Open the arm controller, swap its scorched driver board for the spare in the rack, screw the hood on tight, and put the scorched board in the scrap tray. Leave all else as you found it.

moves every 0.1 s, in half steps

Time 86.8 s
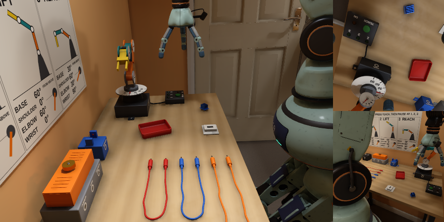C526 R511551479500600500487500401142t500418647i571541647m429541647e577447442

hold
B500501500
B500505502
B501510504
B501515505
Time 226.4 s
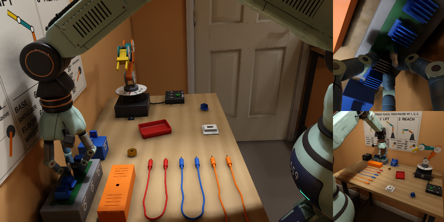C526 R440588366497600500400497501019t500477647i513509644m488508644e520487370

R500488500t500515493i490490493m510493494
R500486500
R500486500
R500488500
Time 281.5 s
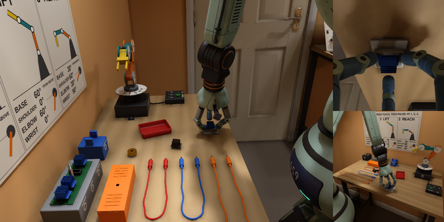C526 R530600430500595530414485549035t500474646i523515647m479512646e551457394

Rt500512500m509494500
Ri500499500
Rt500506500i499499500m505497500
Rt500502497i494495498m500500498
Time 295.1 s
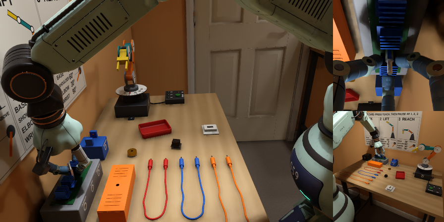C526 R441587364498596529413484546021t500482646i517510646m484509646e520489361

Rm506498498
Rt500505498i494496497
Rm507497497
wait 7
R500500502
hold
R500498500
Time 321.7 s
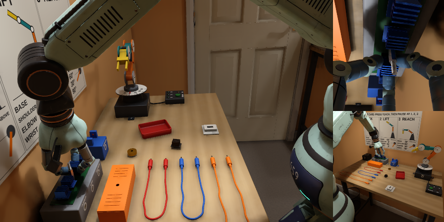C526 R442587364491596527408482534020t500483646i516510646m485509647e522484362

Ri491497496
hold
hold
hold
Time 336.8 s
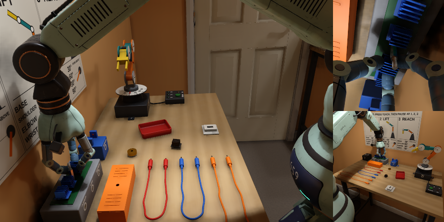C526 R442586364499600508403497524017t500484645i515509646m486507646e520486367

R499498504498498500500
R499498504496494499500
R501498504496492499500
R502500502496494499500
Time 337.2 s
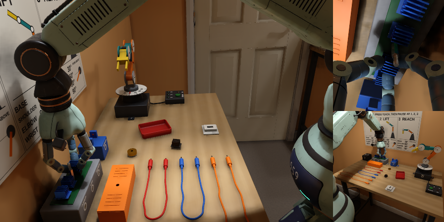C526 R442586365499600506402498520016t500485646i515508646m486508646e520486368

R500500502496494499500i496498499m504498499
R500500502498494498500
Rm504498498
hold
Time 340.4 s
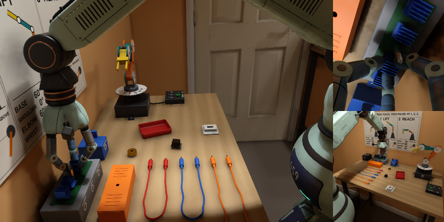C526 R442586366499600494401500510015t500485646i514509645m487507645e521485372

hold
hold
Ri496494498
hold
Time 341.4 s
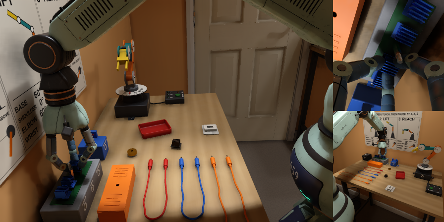C526 R442586366499600494401499510015t500485646i514508646m487507645e521485372

R502506500500498500500
R502506500
R500508500500498498500
Rt500503498m504500499
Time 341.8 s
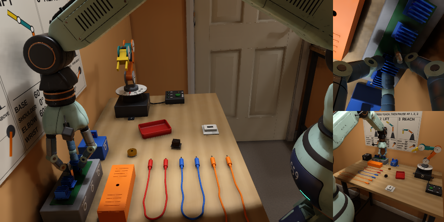C526 R442586366499600494400500509014t500485646i514508646m487506645e520485372

R502508500500498500500i496494497
hold
Rm503501500
hold
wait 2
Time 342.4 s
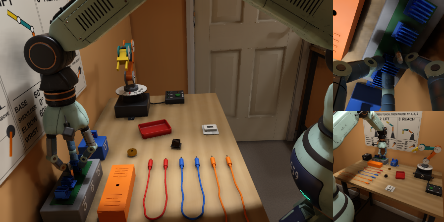C526 R442586366499600495400499509014t500485645i515508645m488506645e521485372

R500500500
R500492500
R500478500t500503499
R502462500
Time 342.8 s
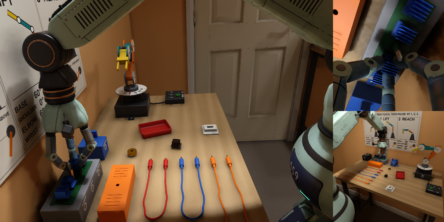C526 R442584366499600494400500508014t500486645i515506645m487508646e521484372

R509458506t500502500i496497498
R519462514t500501500i497499499m503499499
R530478525i496501499m502498499
R540494531
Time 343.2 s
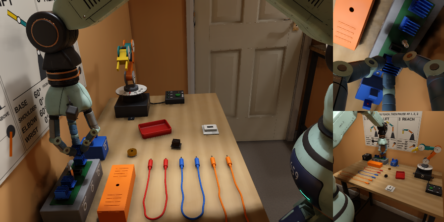C526 R446577369499600494400499508014t500486645i515506645m487508646e526478373

R544502532498502498500i496501499
R544504532m503498498
R542506531
R544506532500502500500m504498498
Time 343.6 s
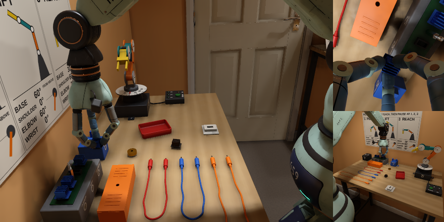C526 R455578376499600494400500509014t500486645i514507645m486507646e531471377

R542510531
R542514531i496500499
R541518529
R540518531498502498500
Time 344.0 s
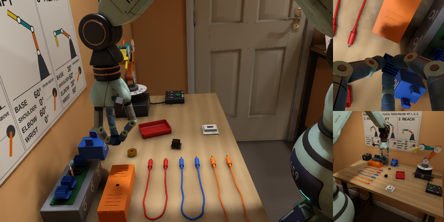C526 R465580383499600493401500510014t500486645i514507645m486507646e536467380

R541520529
R540522531
R539524529500502500500
R537526528
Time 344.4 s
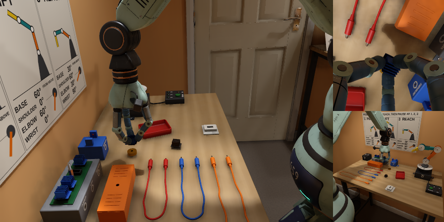C526 R473585389500600492401501511014t500486645i514507645m486507646e538465383

R535530528i496501498
R537534528500502500500
R533534525
R528534522i496500499
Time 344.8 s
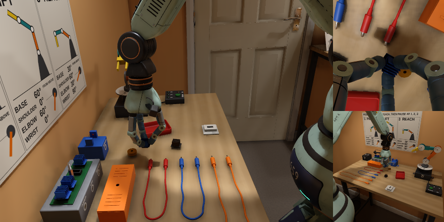C526 R481592396499600492401500513014t500486645i514508645m486507646e538465386

R521530517500500498500
R516524512
R510516508500500500500m505499498
R507510504
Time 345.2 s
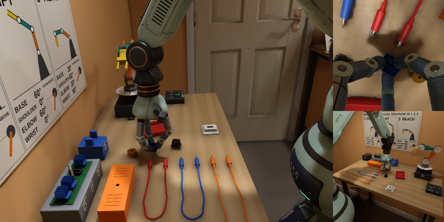C526 R485598399500600492401501513014t500486645i514508645m486507646e537467388

R504506501
hold
R500500500
hold
Ri496499499m506499498
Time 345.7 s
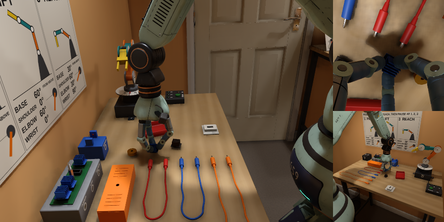C526 R485598399500600492401501513014t500486645i514508645m486507646e536467388

R500502500502500502500i496499498
R500504498503500503500
R500506498503500503500m506498497
R500506498503500505500i495499498
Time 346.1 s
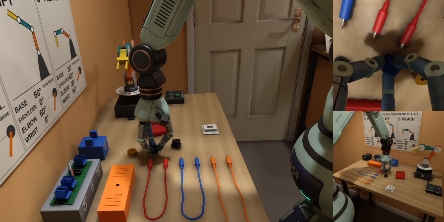C526 R485600399498600494401498513014t500486645i514508645m487507646e537467388

R500506498503500505500
R500504500503500503500
R500504500
hold
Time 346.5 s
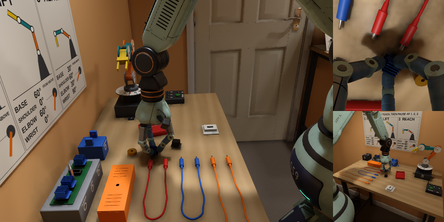C526 R485601399496600496401496512014t500486645i514508645m487507646e537467387

R500502502m506498497
R500502502
R500502500
R500502500
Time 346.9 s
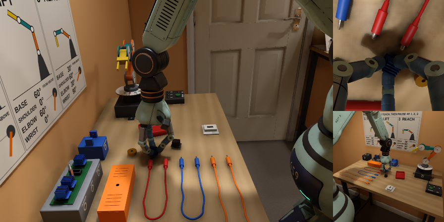C526 R485601399496600496401496513014t500486645i514508645m487507646e536467387

R500502500
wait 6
R500502500m507499497
Ri496499498m505499498
Ri499500500m502500500
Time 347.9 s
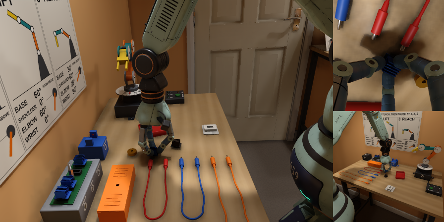C526 R485601399496600496401496513014t500486645i514508645m487507646e536468387

Rt500499500i501501500m499500500
Rt500496500i503502500m497501500
Rt500494500i504503500m496502499
Rt500487501i511507501m489507500
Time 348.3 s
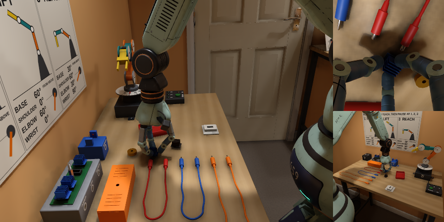C526 R485601399496600496401496513020t500483645i517509645m484508646e536468387

Rt500488501i508505501
Rm493505501
Ri502501500
hold
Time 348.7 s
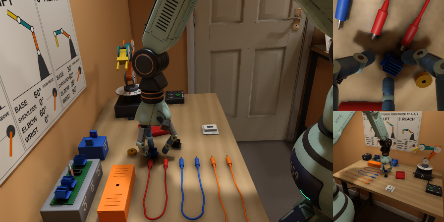C526 R485601399496600496401496513041t500471646i525514646m475514646e536468387

R500500500500502500500t500499500
R498500500502510498500
R498500498502518498500
R497500497504526499500
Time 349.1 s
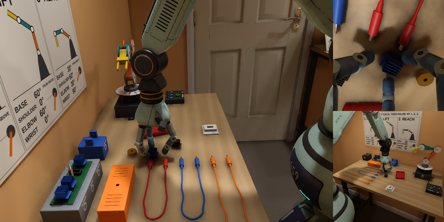C526 R485601399496600497402497520042t500470646i525514646m475514646e536468387

R497498497507530497500
R497498497507532497500
R497500497505532497500
R496500499505532497500
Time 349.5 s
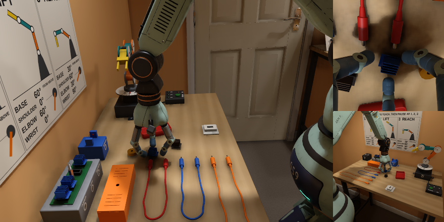C526 R484601398499600503411498545042t500470646i525514646m475514646e535468385

R496500499507532497500
R497500497506528499500
R497500497504524499500
R498500500502516498500
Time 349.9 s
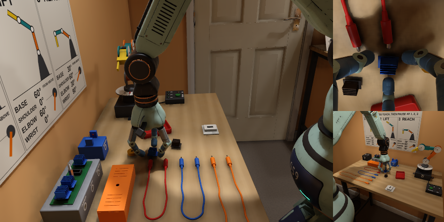C526 R483601398501600507422496562042t500470646i525514646m475514646e534469384

R500500500
hold
hold
R500500498500502500500t500504500i497498500m503498500
R500500498500506500500t500510500i492495500m508495500
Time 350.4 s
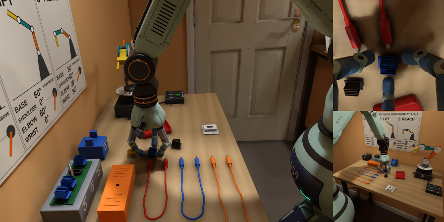C526 R484601398501600507423496564039t500473646i524514646m476514646e534469383

Rt500511500i490494500m510494500
Rt500511500i490494500m510494500
Rt500502500i497498499m504498499
Rt500504498i494496497m506497497
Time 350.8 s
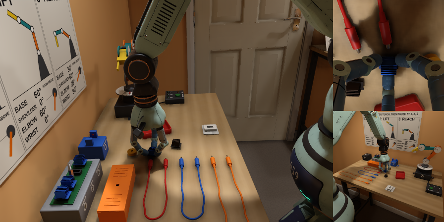C526 R484601398501600507424496565022t500481647i517509647m484509647e534469383

Ri494497496m506497496
Rt500507498i492496497m507496497
hold
Rt500506498
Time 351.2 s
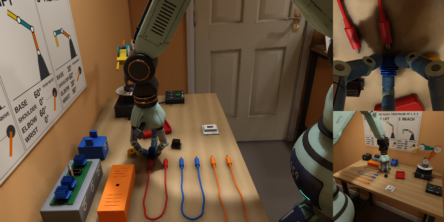C526 R484601398501600507424496565020t500482647i516509647m484509646e534469383

hold
hold
hold
R500492500
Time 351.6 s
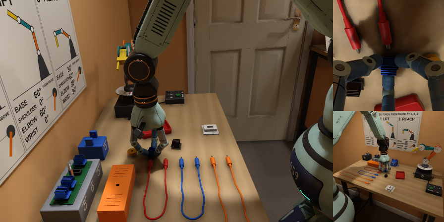C526 R484601398501600507424496565020t500482647i516509647m484509647e534469383

R498482498
R495472495
R491464492
R484460486498496500500
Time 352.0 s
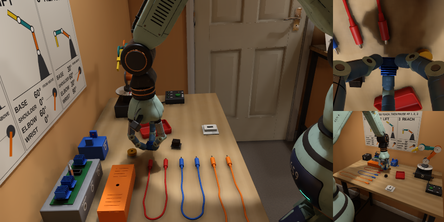C526 R483595397501600507424496565020t500482647i516509647m484509647e537466382

R475458482498494500500
R468460479500494500500
R465462474500494500500
R465468472498494500500
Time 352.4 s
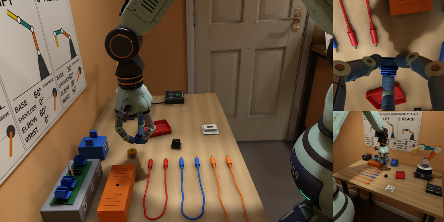C526 R475586391501600506421497561020t500482647i516509647m484509647e539464380

R465472474498494500500
R461476471500492500500
R460478469500492500500
R460478469498494500500
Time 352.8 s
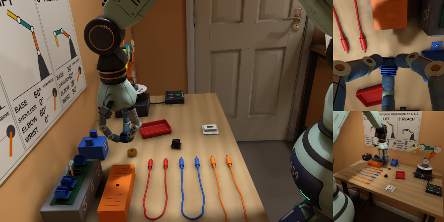C526 R467580384501600506417498556020t500482647i516509647m484509647e537466377

R458478467498494502500
R458482467500494502500
R456486464500492500500
R456492466498492500500
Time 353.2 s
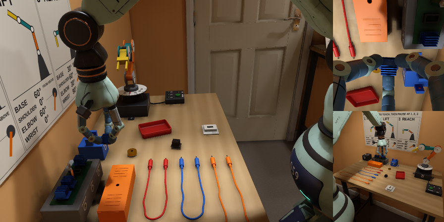C526 R459577378501600506415498553020t500482647i516509647m484509647e533469374

R456494468498494500500
R453498470500494502500
R456502468
R456502466500498500500
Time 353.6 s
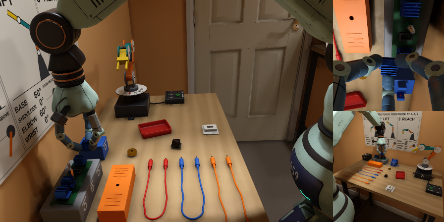C526 R449576371500600505413498549020t500482647i516509647m484509647e527476371

R456504466
R467518475
R477530483
R489532494
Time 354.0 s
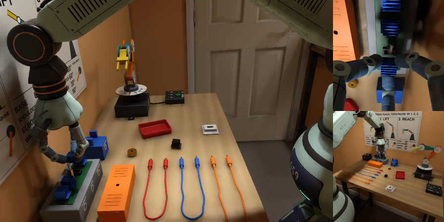C526 R441581364501600505413498549020t500482646i516509647m484509647e521484368

R496528499
R500522500
R502514498
R502506498m508497497
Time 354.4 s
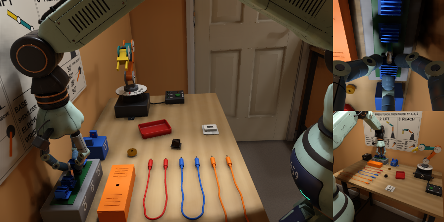C526 R441585364501600505413498549020t500482646i516509647m484509647e520486368

R500502500
hold
hold
hold
R500502500500498502500
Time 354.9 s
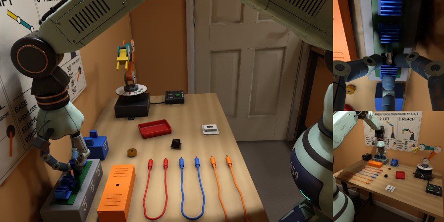C526 R441585364500600505413498548020t500483646i516509647m484509647e520486368

hold
R502504500
hold
R502504502
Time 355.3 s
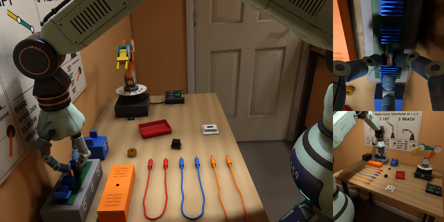C526 R441586364499600505412497548020t500483646i516509647m484509647e520486368

hold
R500500500
hold
hold
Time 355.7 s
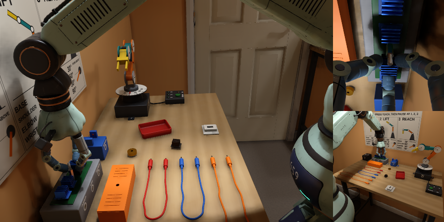C526 R442586365499600505412497548020t500483646i516509647m484509647e520486368

hold
R498500498
hold
hold
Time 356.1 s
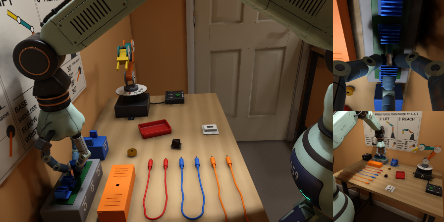C526 R441586364499600505412497548020t500483646i516509647m484509647e520486368

R500502498
hold
R500504498
hold
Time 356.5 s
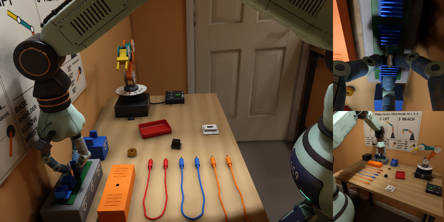C526 R441586364499600505412497548020t500483646i516509647m484510647e520486368

R500504500
hold
hold
R500504500
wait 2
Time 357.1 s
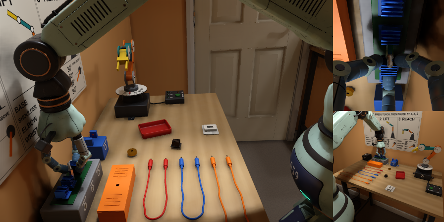C526 R441586364499600505412497548020t500483646i516509647m484509646e520486368

hold
Ri492497496m507496497
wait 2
R500502500
R500500500t500504498i494497498m505497498
